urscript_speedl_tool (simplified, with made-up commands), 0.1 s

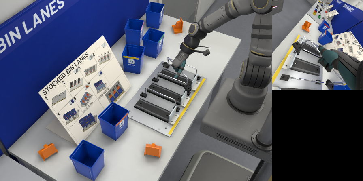R 186 1007 1029, 7 99 9, -84 11 -54, 0, tips 46 84 65, 19 39 47, 4 38 45. Base. Camera 1159, -1 74 68, 100 1 0

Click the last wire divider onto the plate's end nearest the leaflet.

speedl(in_tool([0.031, 0.225, 0.011, -0.04, -0.08, -0.59]), a=5)
rq_move(255)
set_thumb([0.000, 0.000, 0.000])
set_index([0.000, 0.000, 0.000])
set_middle([0.000, 0.000, 0.000])
set_base([0.000, 0.000, 0.00])
